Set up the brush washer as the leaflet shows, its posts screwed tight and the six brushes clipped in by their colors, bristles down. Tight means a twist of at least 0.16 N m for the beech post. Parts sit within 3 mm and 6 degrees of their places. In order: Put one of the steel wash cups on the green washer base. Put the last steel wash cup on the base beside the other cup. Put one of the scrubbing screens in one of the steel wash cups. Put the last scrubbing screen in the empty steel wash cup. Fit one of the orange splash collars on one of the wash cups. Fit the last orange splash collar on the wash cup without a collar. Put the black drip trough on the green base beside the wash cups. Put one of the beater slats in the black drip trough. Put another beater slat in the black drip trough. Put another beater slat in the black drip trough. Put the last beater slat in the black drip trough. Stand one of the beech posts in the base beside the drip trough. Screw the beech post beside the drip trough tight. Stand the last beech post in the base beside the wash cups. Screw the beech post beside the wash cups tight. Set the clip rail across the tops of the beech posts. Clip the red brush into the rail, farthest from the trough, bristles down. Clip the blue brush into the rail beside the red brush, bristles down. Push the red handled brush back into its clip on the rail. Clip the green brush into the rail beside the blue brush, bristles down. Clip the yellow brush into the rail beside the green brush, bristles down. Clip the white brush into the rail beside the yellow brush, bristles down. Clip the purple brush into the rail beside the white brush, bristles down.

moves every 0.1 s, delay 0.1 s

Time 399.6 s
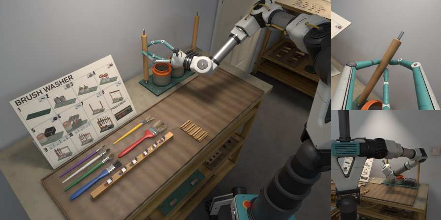C546 R479665505411503546546498589025t500476699i514509698m486509698e610619515

R500502499
R500501499
R500501499
R500501499
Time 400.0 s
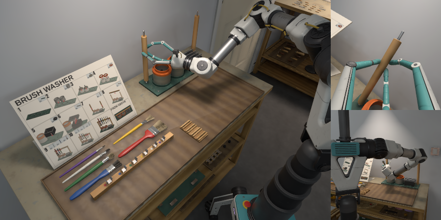C546 R478666505411503546546498589025t500476699i514509698m486509698e610620515

R501501499
R501501499
hold
R501500499
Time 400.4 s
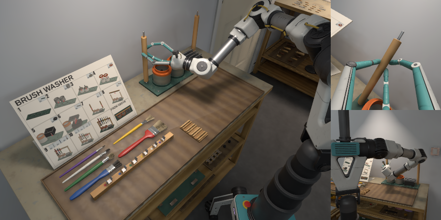C546 R478667505411503546546498589025t500476699i514509698m486509698e609620515

R501500498
R501501499
R501501498
R501501498
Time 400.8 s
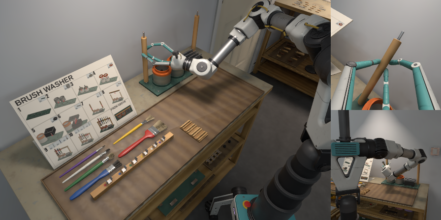C546 R478668505411503546546498589025t500476699i514509698m486509698e609621514

hold
R501500498
hold
hold
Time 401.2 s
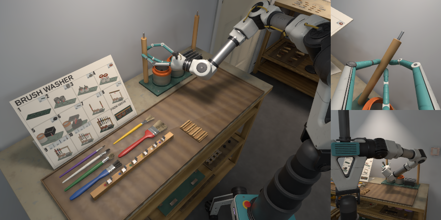C546 R478669505411503546546498589025t500476699i514509698m486509698e609621514

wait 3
R501499499
hold
R501500499
hold
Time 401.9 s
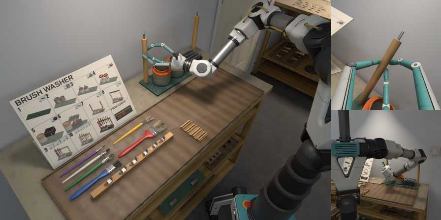C546 R478669505411503546546498589025t500476699i514509698m486509698e609621514

R500500499
hold
R500500499
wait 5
R501499499t500507498i499495499m500496499
Rt500499500i499500500m500500501
Ri501500500m499500500
Rt500499500i502501500m498500500
Rt500499500i503501500m497501500
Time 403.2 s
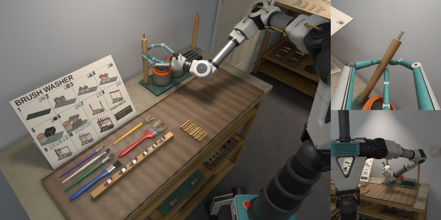C546 R478669505411503546546498589027t500474699i515510698m486510698e609622514

Rt500498500i503501500m496501500
Rt500491500i510505501m488506501
Rt500487500i515508501m484508501
Rt500483500i518510501m482510501
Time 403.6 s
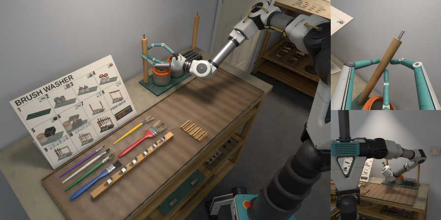C546 R478670505411503546546498589037t500471699i519512698m481512698e609622514

Rt500483500i517510501m483509501
Rt500490500i512506500
Rt500497500
Rm498501500
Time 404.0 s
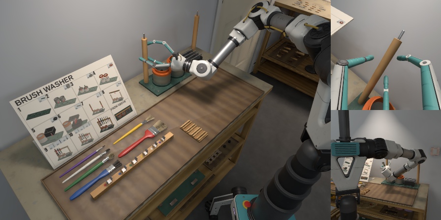C546 R478670505411503546546498589083t500450699i541524700m460524700e609622514

hold
R500496499500499500500m499500500
R500494501500496498500
R500492502500493497500
R502491503499491495500
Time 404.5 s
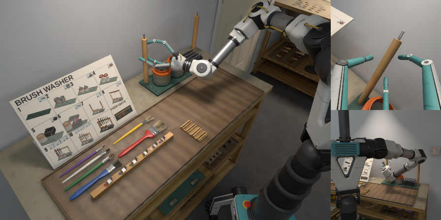C546 R478669505411504545545498589085t500451699i543524699m458525700e609621514

R502490503499490495500
R501489503498490494500
R500489503498489494500
R500489503498489493500
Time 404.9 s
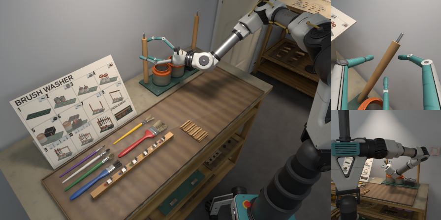C546 R478667506407509536536497593085t500451699i543524699m457524700e615615516

R500489503498489492500
R500489502498489491500
R500489502498488490500
R501489502498488489500
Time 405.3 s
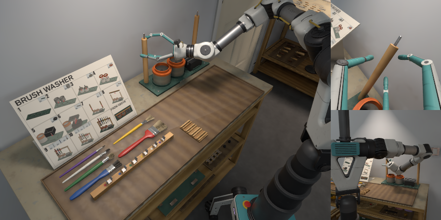C546 R477665506405518524524497597085t500451699i543524699m457524700e621610518

R500488503498487488500
R500487502499487487500
R499488502499487486500
R499487500500487486500
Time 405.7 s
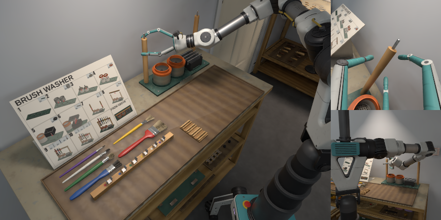C546 R477662507405530511510497599085t500451699i543524699m457524700e626605518

R498487501500487486500
R498488500501487486500
R498487499501486487500
R497486497501485488500
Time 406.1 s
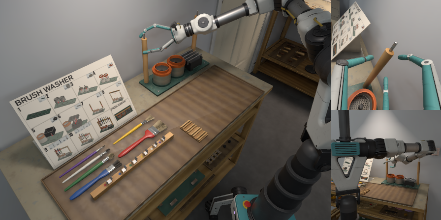C546 R478661508410544498496496600085t500451699i543524699m457524700e628602518

R497485497501484488500
R497486498502484488500
R497487499503485488500
R497488499503487488500
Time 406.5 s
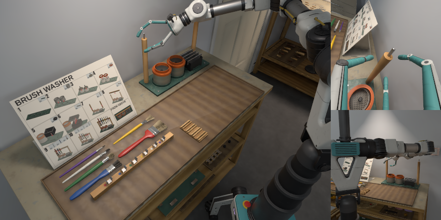C546 R477658507418556484479496598085t500451699i543524699m457524700e625603518

R497488500504489488500e474503498
R498488499504492488500
R498489499504495489500
R499490498504497489500
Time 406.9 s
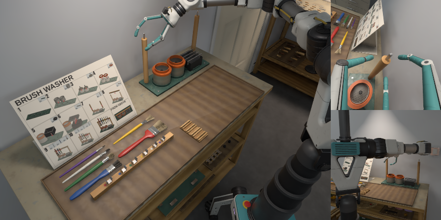C546 R477655507429566476465496594085t500451699i543524699m457524700e617605518

R499491498505497488500e474497496
R498491498506497487500
R498492498506498486500
R498494497506498486500
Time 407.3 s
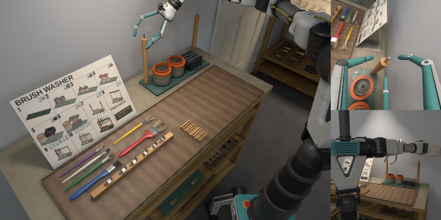C546 R477653507439576477461496592085t500451699i543524699m457524700e610604516

R498495496507498485500
R498495495507498484500e462491489
R497495494508497483500
R497495494509497482500
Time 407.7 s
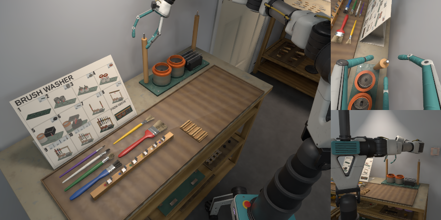C546 R477652507452586482458496591085t500451699i543524699m457524700e599602514

R497495494509497482500
R498496494509498482500
R498497494509499483500
R498497495508500484500
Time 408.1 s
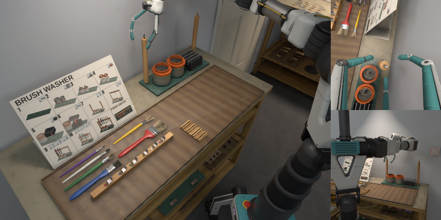C546 R477652506470595488454496589085t500451699i543524699m457524700e586598508

R499497495508502485500
R499496495507503486500
R499496495507505487500
R499497495506506488500
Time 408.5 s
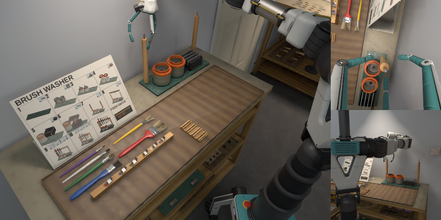C546 R477651505487599497454497589085t500451699i543524699m457524700e574594501

R500498495506507489500
R500499495504506491500
R501499497503504494500
hold
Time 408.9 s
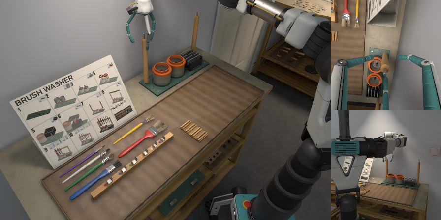C546 R477651504500600503460497592085t500451699i543524699m457524700e566591494

hold
hold
hold
R502498499t500503500i497499500m503498500
R503498499t500509500i492496500m508496500
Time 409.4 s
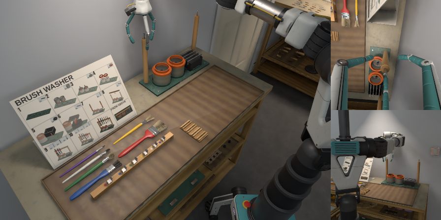C546 R477651504502600504462497592085t500451699i543524699m457524700e564591493

R504498499t500512500i489494500m510494500
R504498499t500512500i490494500m511494500
Rt500512500i490494500m511494500
Rt500512500i490494500m511494500
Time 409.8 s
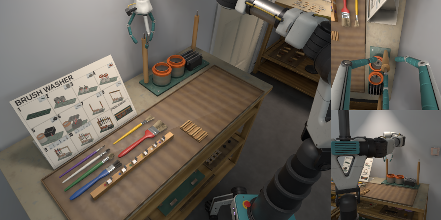C546 R478651505502600505462497592059t500465700i531518699m469518700e565591493

R502498498t500505500i490494500m509495500
Rt500508498i491495498m510494497
Rt500502500i499500500m501499500
Rt500504499i496498499m504497499
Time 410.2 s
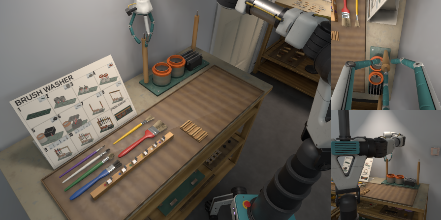C546 R478651505502600504462497592032t500476699i519511698m482511698e565591493

Rt500511497i484491495m515491495
Rt500502500i497498500m503498500
Rt500497502i504502502m497502502
Rt500498501i500500501m501500501
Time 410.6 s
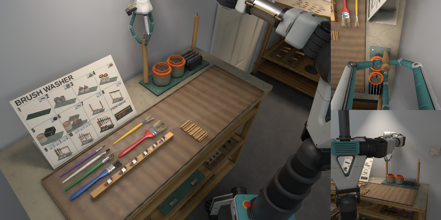C546 R478651505502600504462497592024t500480698i516509698m485508698e565591493

Rt500506499i492496498m508496498
Rt500511497i486492495m514492495
hold
hold
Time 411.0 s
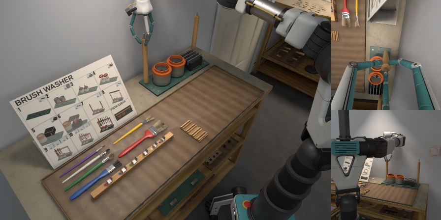C546 R478651505502600504462497592021t500482698i515508698m486508698e565591493

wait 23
R502498498500503500500
R502498498500510500500
R502498498500516500500
R502498498500519500500
R502498498500520501500
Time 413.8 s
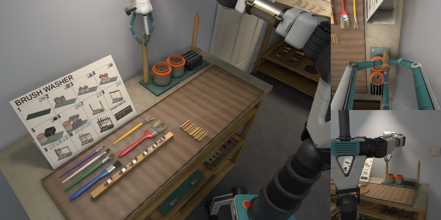C546 R478651504503600504469497595021t500482698i515508698m486508698e565591493

R501498498500521501500
R502498498500521500500
R501498498500521500500
R501498498500521500500
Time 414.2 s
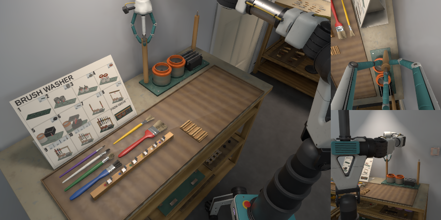C546 R478651504503600503491497600021t500482698i515508698m486508698e565591494

R501498498501521500500
R502498499501521500500
R502498498501521500500
R502498499500521500500
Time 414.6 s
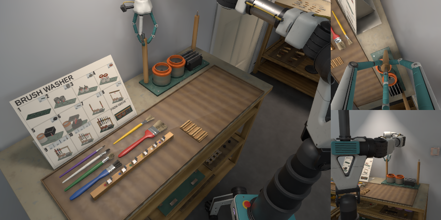C546 R478651503504600503514497599021t500482698i515508698m486508698e565591493

R502498499500521501500
R501498499500521501500
R501498498500521501500
R501498498500521500500
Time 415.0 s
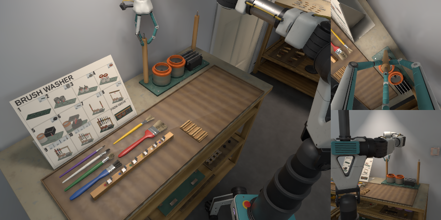C546 R478651503504600502537497593021t500482698i515508698m486508698e565591494

R501498498500521500500
R501498498500517500500
R502498499500511500500
hold
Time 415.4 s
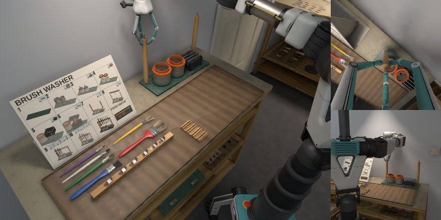C546 R478651502505600501557497582021t500482698i515508698m486508698e565591493

hold
hold
hold
R501498498500508500500
R501498498500523500500
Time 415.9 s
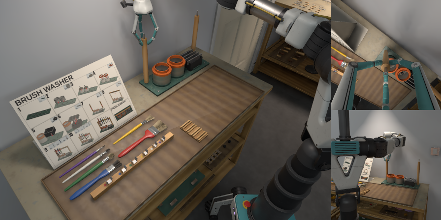C546 R478651502505600500560497580021t500482698i515508698m486508698e565591493

R501498498500537500500
R502498498501545500500
R502498498501548501500
R502498498501549501500
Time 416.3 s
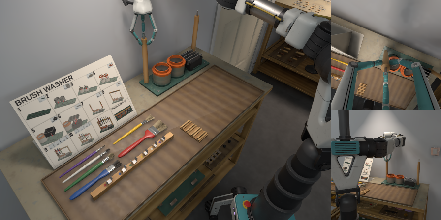C546 R478651502505600499582497557021t500482698i515508698m486508698e565591493

R501498499500549501500
R501498499500549500500
R501498499500549500500
R502498498500549500500
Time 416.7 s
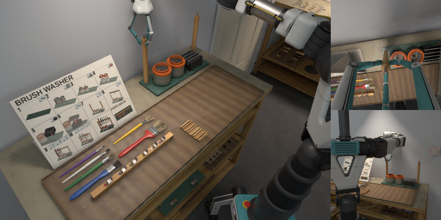C546 R477651501503600497600497507021t500482698i515508698m486508698e565591494

R502498498500549500500
R502498498500549500500
R501498498500549500500
R501498499500549500500
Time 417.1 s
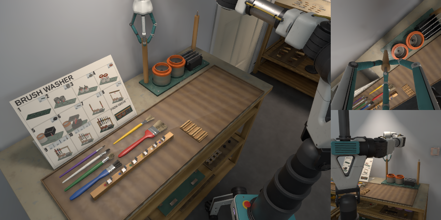C546 R476651501501600495589497454021t500482698i515508698m486508698e565592493

R501498499500549500500
R502498499500549500500i488495496m510492496
R502498498501549500500
R502498499501550501500
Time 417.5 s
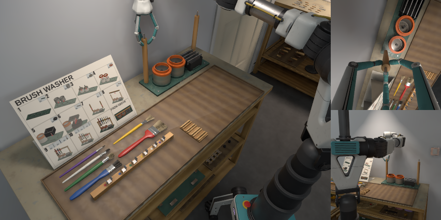C546 R474651502499600495553497415021t500482698i515508698m486508698e565592493

R501498499501550501500
R501498499500549501500
R501498499500549500500
R501498499500549500500
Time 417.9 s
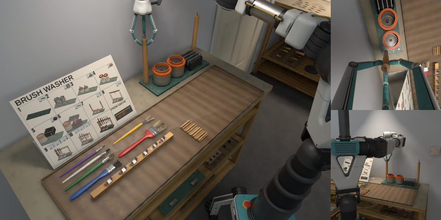C546 R474651503496600498501498400021t500482698i515509698m486508698e565592493

R501498498500549500500
R502498498500549500500m511494496
R502498498500549500500
R502498499500549500500
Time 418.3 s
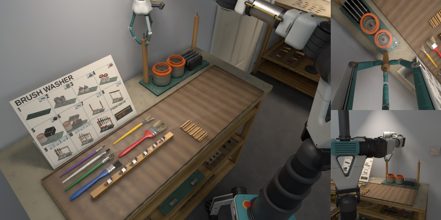C546 R474651504495600500449497414021t500482698i515509698m486508698e565592493

R502498499500549501500
R502498499500541501500
R502498498500527501500i489494497
R502498498500513500500
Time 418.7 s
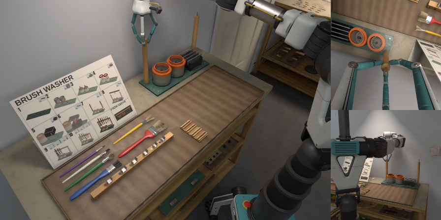C546 R475651505495600502413497451021t500482698i515509698m486508698e565593493

hold
hold
hold
Rt500505498i492495497m509495497
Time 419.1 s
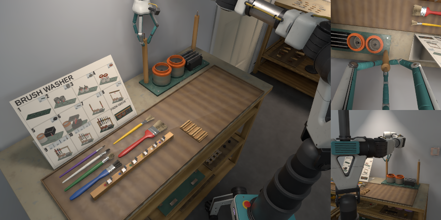C546 R475651505496600502408497462022t500482698i515508699m485508699e565593493

Rt500502499i497498499m503498499
Rt500499500i501500500m499500500
Rt500499500i501501500m499501500
Rt500498500i502501500m499501500
Rt500498500i502501500m498501500
Rt500496500i503502500m497502500
Rt500498500i503502500
Rt500498500i503502500m496502500
Rt500498501
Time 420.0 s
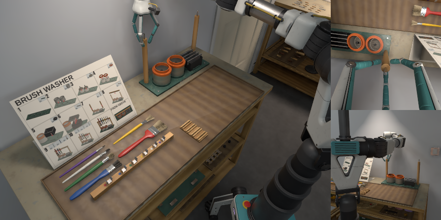C546 R475651505496600503408497462032t500477698i520511699m481511699e565593493

Ri502501500
Ri501501501m499501501
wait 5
R502499499500493500500
R502499499500481500500
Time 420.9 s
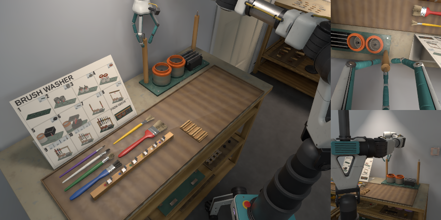C546 R475651505496600503408497462037t500475699i522513700m478513700e565593493

R502499499500469500500
R502498499500462500500
R502498499500459500500
R501498498500458500500
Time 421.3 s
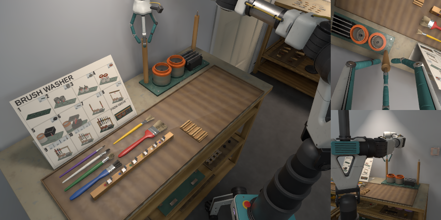C546 R475651505495600501425497434037t500475699i522513700m478513700e565593493

R501498498500458500500
R501498498500458500500
R502498499500458500500
R502498499500458500500
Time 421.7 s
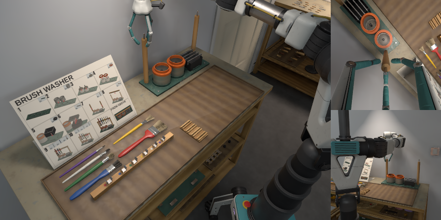C546 R474651504496600498462497407037t500475699i522513700m478513700e564593493

R502499499500458500500
R502499498500458500500
R502499498501458500500
R502498498501458500500
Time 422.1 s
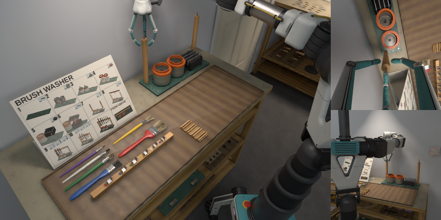C546 R474651503497600496508497400037t500475699i522513700m478513700e564593493

R502498499500458500500
R501498499500458500500
R501498498500458500500
R501498498500458500500
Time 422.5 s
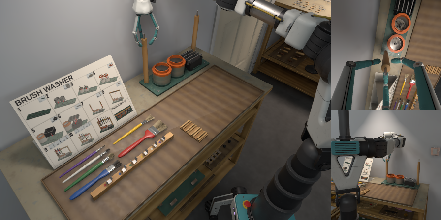C546 R474651502499600496552497414037t500475699i522513700m478513700e565593493

R502498498500458500500
R502498498500458500500
R502499498500458500500
R502499498500458500500
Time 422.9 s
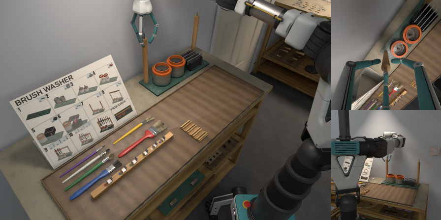C546 R475651501501600496585497447037t500475699i522513700m478513700e565593493

R502499499500458500500
R501498499500458500500
R501498499500458500500
R501498499500458500500
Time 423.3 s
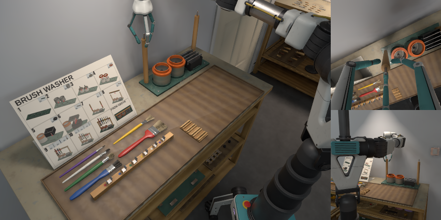C546 R476651501503600496599497491037t500475699i522513700m478513700e565593493

R502498498500458500500
R502498499500465500500
hold
R502498499500490500500
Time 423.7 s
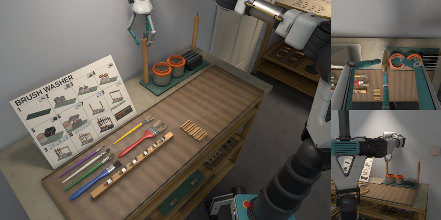C546 R477651502505600498594496533037t500475699i522513700m478513700e565592493

R501499498
hold
hold
hold
hold
